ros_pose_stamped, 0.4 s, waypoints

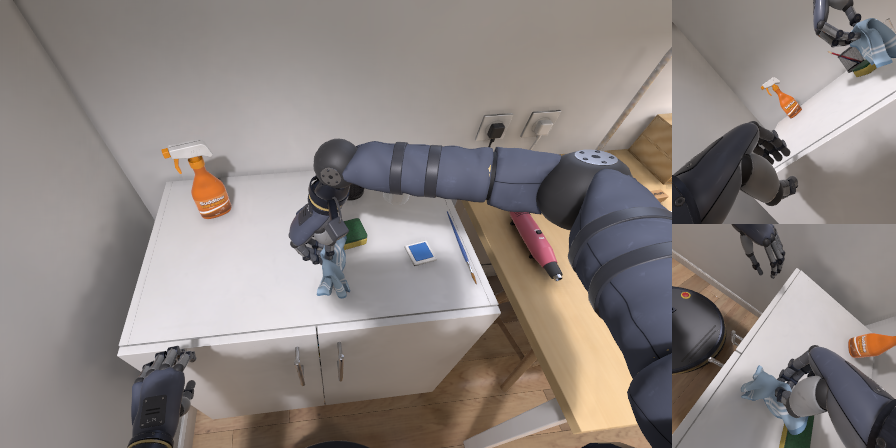R 498 -32 889, -3 -38 -93, 5 92 -38, 0, tips 16 44 122, 21 58 125, 4 56 124, -12 52 121, -28 54 110. L 335 236 796, 56 3 -83, -83 -4 -56, 31, tips 15 -24 124, 21 -70 125, 4 -70 125, -13 -70 121, -28 -72 109. Camera 126 -9 1443, 63 -7 -77, -11 -99 0
right_pose: {position: {x: 0.4978, y: -0.0319, z: 0.8893}, orientation: {x: -0.027, y: -0.981, z: 0.192, w: 0.008}}
right_gripper: {position: 0.0000}
right_thumb: {thumb_x: 0.0160, thumb_y: 0.0439, thumb_z: 0.1220}
right_index: {index_x: 0.0208, index_y: 0.0579, index_z: 0.1255}
right_middle: {middle_x: 0.0040, middle_y: 0.0563, middle_z: 0.1243}
right_ring: {ring_x: -0.0122, ring_y: 0.0520, ring_z: 0.1215}
right_little: {little_x: -0.0280, little_y: 0.0544, little_z: 0.1095}
left_pose: {position: {x: 0.3354, y: 0.2361, z: 0.7958}, orientation: {x: -0.693, y: 0.659, z: -0.200, w: 0.213}}
left_gripper: {position: 0.0306}
left_thumb: {thumb_x: 0.0148, thumb_y: -0.0243, thumb_z: 0.1240}
left_index: {index_x: 0.0210, index_y: -0.0696, index_z: 0.1253}
left_middle: {middle_x: 0.0036, middle_y: -0.0701, middle_z: 0.1253}
left_ring: {ring_x: -0.0126, ring_y: -0.0703, ring_z: 0.1215}
left_little: {little_x: -0.0278, little_y: -0.0723, little_z: 0.1095}

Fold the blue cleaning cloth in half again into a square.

right_pose: {position: {x: 0.4983, y: -0.0007, z: 0.8632}, orientation: {x: -0.024, y: -0.976, z: 0.217, w: 0.004}}
right_gripper: {position: 0.0005}
right_thumb: {thumb_x: 0.0171, thumb_y: 0.0545, thumb_z: 0.1176}
right_index: {index_x: 0.0202, index_y: 0.0470, index_z: 0.1215}
right_middle: {middle_x: 0.0043, middle_y: 0.0528, middle_z: 0.1227}
right_little: {little_x: -0.0279, little_y: 0.0543, little_z: 0.1095}
left_pose: {position: {x: 0.3355, y: 0.2364, z: 0.7955}, orientation: {x: -0.693, y: 0.659, z: -0.200, w: 0.213}}
left_thumb: {thumb_x: 0.0149, thumb_y: -0.0240, thumb_z: 0.1240}
left_middle: {middle_x: 0.0037, middle_y: -0.0702, middle_z: 0.1252}
left_ring: {ring_x: -0.0126, ring_y: -0.0704, ring_z: 0.1214}
left_little: {little_x: -0.0279, little_y: -0.0725, little_z: 0.1095}
